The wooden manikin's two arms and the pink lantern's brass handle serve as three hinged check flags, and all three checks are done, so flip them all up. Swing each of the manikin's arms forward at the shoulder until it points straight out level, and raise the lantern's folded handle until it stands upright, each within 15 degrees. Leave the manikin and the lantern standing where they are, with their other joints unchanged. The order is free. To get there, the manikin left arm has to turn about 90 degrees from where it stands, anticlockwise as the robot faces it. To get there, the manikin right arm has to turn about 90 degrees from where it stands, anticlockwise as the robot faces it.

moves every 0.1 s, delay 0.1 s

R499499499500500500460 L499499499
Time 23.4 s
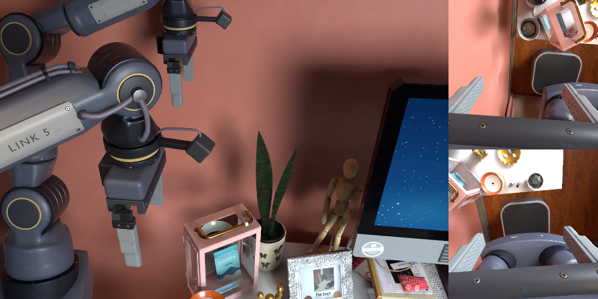C534 R472606359500600500488500401110e406564321 L479598453500600500488500401110e406567449

R502502502501499500460
R506506507502498500460
R513511515504496501500
R519515522506493501460
R525521528508491501460
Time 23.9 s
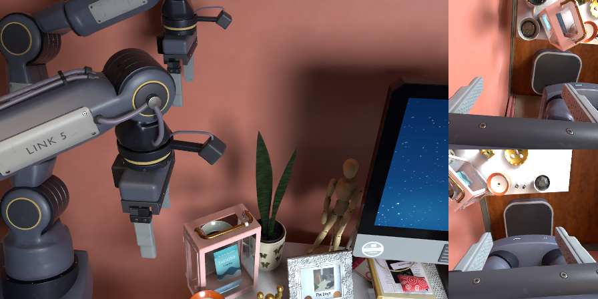C534 R477610364499600504492504400080e409565323 L479598453500600500488500401110e406567449

R528525532510489501460
R529527535511487502461
R530528536512486502500
R529530537512486502500
R527530536512486501500
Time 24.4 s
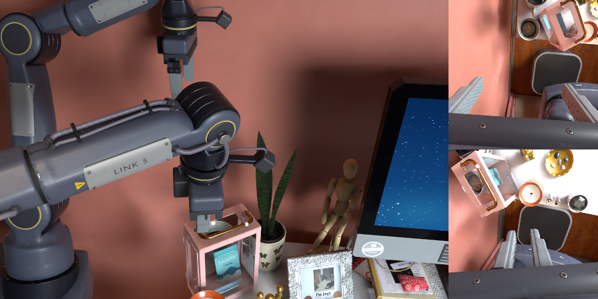C534 R492623381492598521514522403020e426572331 L479598453500600500488500401110e406567449

R525532537512486501500 L498499499
R523533536512487501500
R518534533511488502500
R512533529510490501500
R506529523508492501500
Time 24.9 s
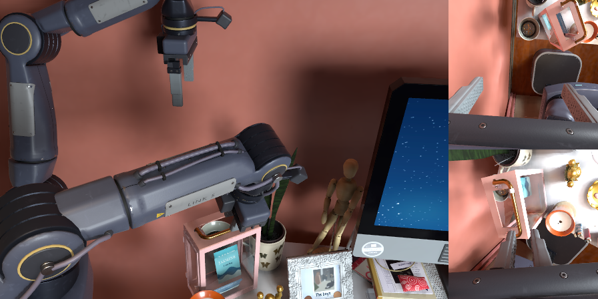C534 R505641400482591537534541415020e445587340 L479598453500600500488500401110e406567449

R500523517506494500500
R498514509503497500500
hold
R499500500501500500500
R499499499
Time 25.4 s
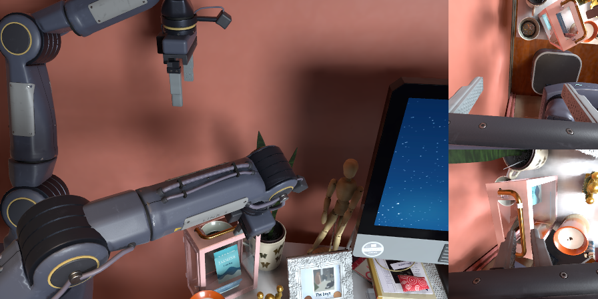C534 R506650406479588542540547421020e450594342 L479598453500600500488500401110e406567449

hold
R498503501
R496509504
R495513507
R494515508
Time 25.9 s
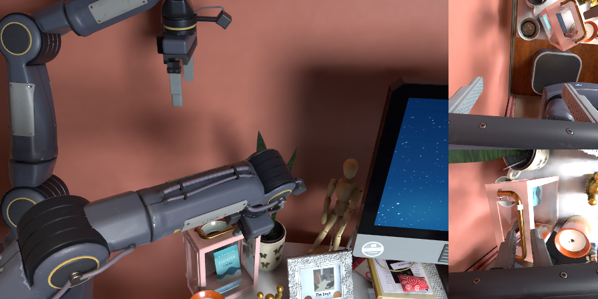C534 R505652407479588542540547421020e450594342 L479598453500600500488500401110e406567449

R495513507
R496511505
R497506503
hold
hold
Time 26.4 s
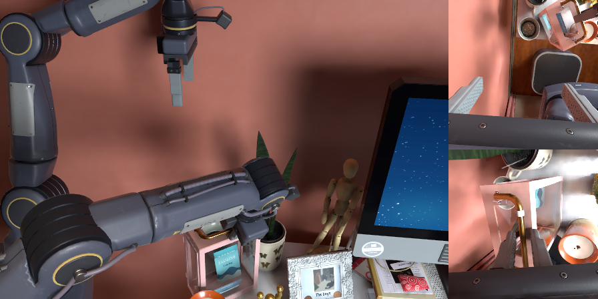C534 R503658411479588542540547421020e450595344 L479598453500600500488500401110e406567449

R499499498500500500497
R499499498500500500496
R499499499500500500509
hold
R499500499500500500497
hold
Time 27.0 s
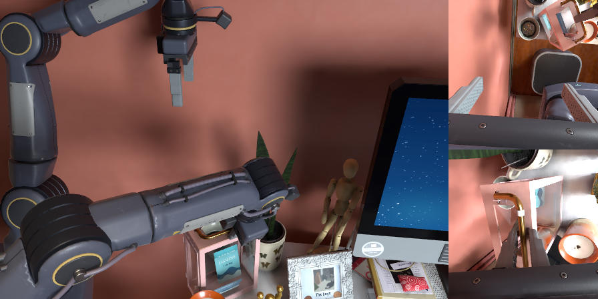C534 R503658411479588542540547421016e450595344 L479598453500600500488500401110e406567449

hold
R499499499500500499497
R499499500500500499497
hold
R499499499500500500497
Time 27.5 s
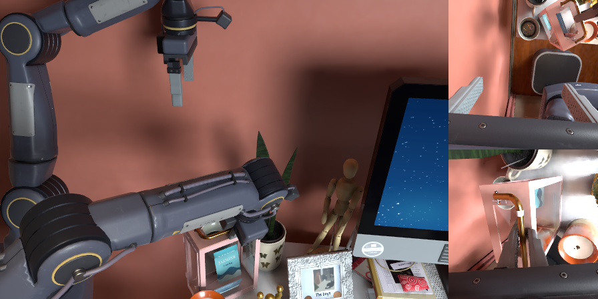C534 R503658411479588542540547421016e450595344 L479598453500600500488500401110e406567449

R499499499500500500497
hold
R499499499500500500497
R499499498500500500497
hold
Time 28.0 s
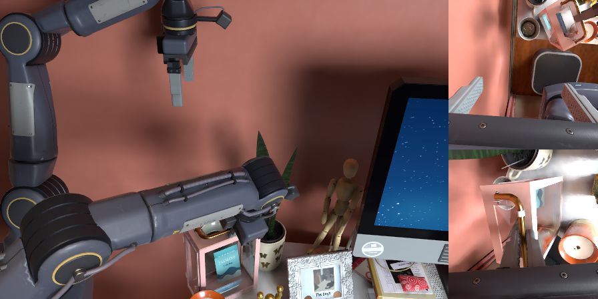C534 R503658411479588542540547421008e450595344 L479598453500600500488500401110e406567449

hold
R499498499
R498496499
R498493500
R498491501
R498490502
R497490502501500500505
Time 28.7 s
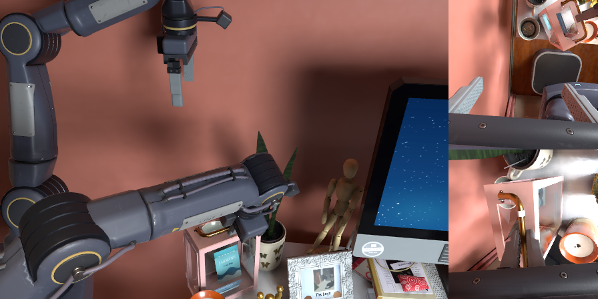C534 R503656411479588542540547421008e450594344 L479598453500600500488500401110e406567449

R496491503
R496491505
R495492506
R495493507
R495494507
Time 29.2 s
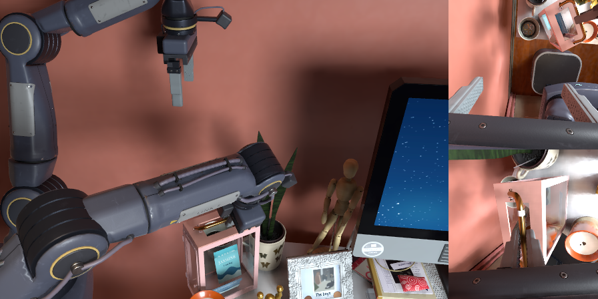C534 R502652414479588542540547421009e449594345 L479598453500600500488500401110e406567449

R494495507
R494497507
R495497507
R495498506
R496498504
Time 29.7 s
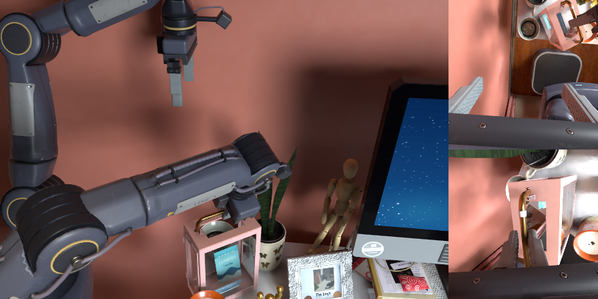C534 R500650418479588542540547421013e448594347 L479598453500600500488500401110e406567449

R497499502
hold
hold
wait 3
R498498498
hold
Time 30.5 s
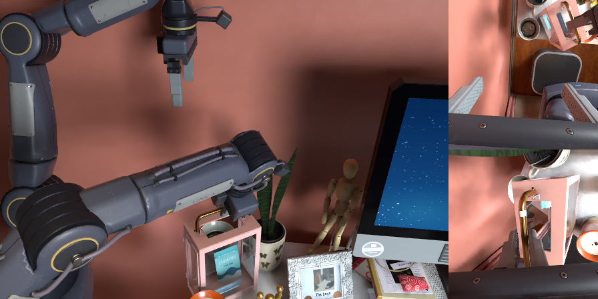C534 R499650419479588542540547421013e448594348 L479598453500600500488500401110e406567449

hold
hold
R501496496500499500540
R502491493500500499540
R506487489502501495540
R508485487505502491540
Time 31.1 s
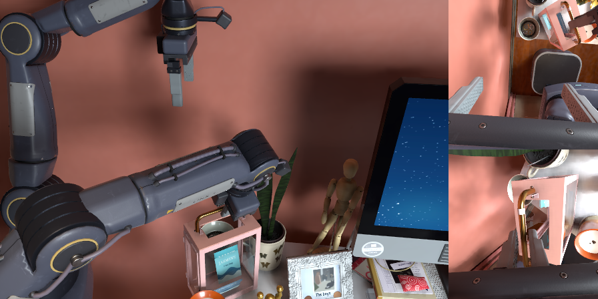C534 R500648417479588542540547422021e448593347 L479598453500600500488500401110e406567449

R512485486507503486534
R513488486508503483500
R515492487506503482500e481478481
R516495487505503482500e483482486
R517498489503503481500e485486488
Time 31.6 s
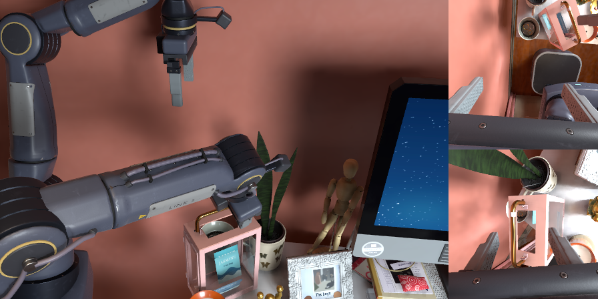C534 R506643411503585552548544424070e440582337 L479598453500600500488500401110e406567449

R518501490502503480500e487489490
R518503492500502480500
R518505493498502480500
R517505495497501481500
R516506496496500481500
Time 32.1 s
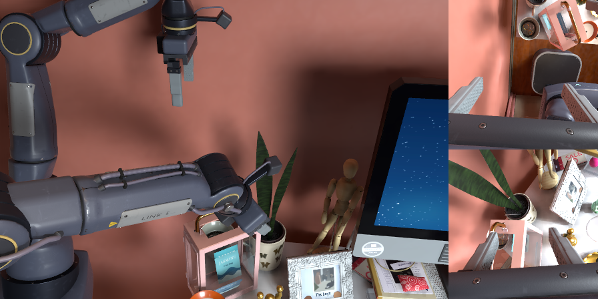C534 R516644406534578552558527423070e433576333 L479598453500600500488500401110e406567449

R515506497495499480500
R514506498494499481500 L500499499500500500460
R514506499494498482500 L506500498500500500460
R514506499493498482500 L514501496500500500460
R514506499492497482500 L524503494
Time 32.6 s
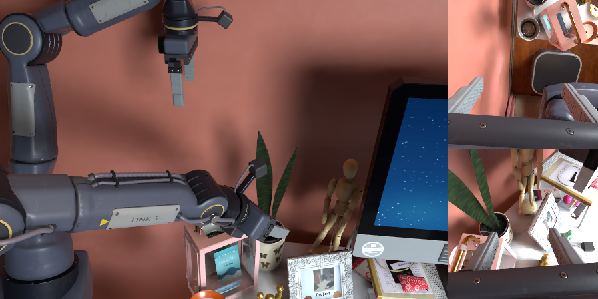C534 R524647405558567546564498423070e431576338 L480598453500600500488500401110e407567449

R512505501492496483500 L532504494500500499460
R512506501491496483500 L540505492500500499460
R512506501491496484500 L544505491501500500460
R511505502491495484500 L545507491501500500460
R511505502491494484500 L546507491500500499460
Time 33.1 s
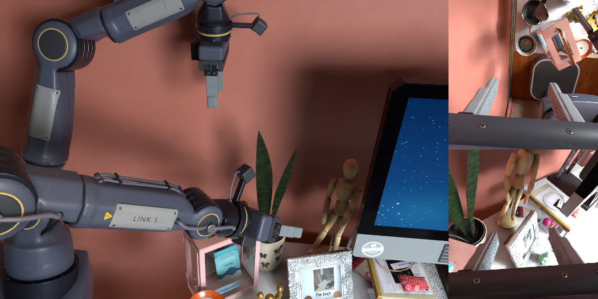C534 R532651406573554541564467430070e430579348 L498600449500600500488500401069e426570447

R510505503490493484500 L546507492499500495460
R511505504490493484500 L547508491499500491460
R510504504491493484500 L547508491499500487500
R510504504491493484500 L549508491499500484500
R510504504491493485500 L548508491499500483500
